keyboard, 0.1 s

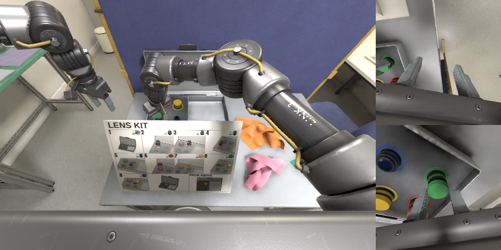R -147 527 439, -18 96 21, -75 0 -67, 37. L -336 422 399, 0 100 0, -94 0 34, 60. Base. Head 0 54. Camera 603, 0 81 58, 100 0 0

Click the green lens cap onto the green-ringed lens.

R> f2 x10
